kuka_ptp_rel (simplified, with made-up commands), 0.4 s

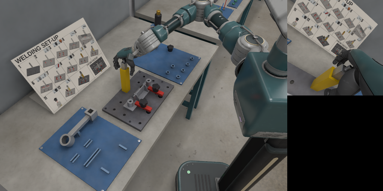R joints 90 72 -97 120 47 -75 86, 528 -295 153, 7 2 -100, 87 -49 5, 65, tips 15 7 124, 23 87 125, 6 86 125, -10 40 62, -22 40 56. Torso joints 685. Base. Camera 399 471 860, 3 -65 -76, -100 -6 1

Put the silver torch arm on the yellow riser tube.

PTP_REL {A1 0.43, A2 0.08, A3 0.37, A4 0.08, A5 0.60, A6 -0.43, A7 -0.44}
GRIP(67.3)
SET_ring({ring_x 0.1, ring_y -0.4, ring_z 3.3})
SET_little({little_x -0.7, little_y 0.1, little_z 1.5})
